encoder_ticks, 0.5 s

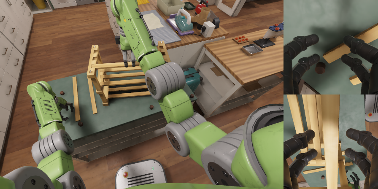R joints -16 39 67 11 113 157 -47, 610 -45 349, 0 0 -100, -100 8 0, 48, tips 18 -32 146, 18 32 147, -18 32 147, -18 -32 147. L joints 24 3 58 33 142 115 -88, 521 393 64, -1 0 -100, 89 -45 -1, 37, tips 18 26 147, 18 -27 146, -18 -26 146, -18 27 147. Torso joints 765. Base. Camera 104 -12 799, 54 -10 -84, -19 -98 0
1867,2490,2806,2169,3330,3831,1515,48,18,-32,146,18,32,147,-18,32,147,-18,-32,147,2318,2081,2711,2419,3659,3355,1043,37,18,26,147,18,-27,146,-18,-26,146,-18,27,147,765,0,0,2048

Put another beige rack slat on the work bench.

1868,2455,2802,2204,3342,3817,1526,10,18,-15,146,18,15,147,-18,15,147,-18,-15,147,2318,2081,2711,2419,3659,3355,1043,37,18,26,147,18,-26,146,-18,-26,146,-18,26,147,765,0,0,2048
